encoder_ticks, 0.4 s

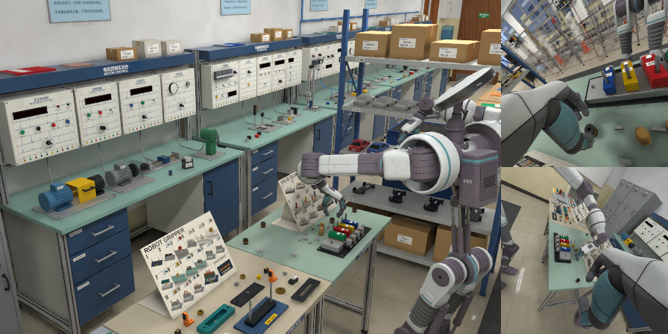R joints 108 74 -96 97 125 -72 -62, 598 -401 383, 0 0 -100, 17 99 0, 22, tips 24 29 133, 25 88 135, 9 54 92. L joints 87 26 -107 68 128 -66 -100, 672 56 56, 0 0 -100, 59 81 0, 39, tips 22 -29 153, 33 -88 154, 9 -89 154. Torso joints 558. Base. Camera -1105 1653 1169, 81 -49 -34, -52 -86 0
3276,2889,951,3155,3467,1230,1345,22,24,29,133,25,88,135,9,54,92,3037,2341,831,2818,3509,1298,916,39,22,-29,153,33,-88,154,9,-89,154,558,0,0,2048

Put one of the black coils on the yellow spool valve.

3276,2888,951,3155,3468,1230,1345,22,25,29,133,25,88,135,9,54,92,3028,2336,834,2803,3507,1298,910,43,21,-26,153,34,-89,155,10,-90,154,558,0,0,2048
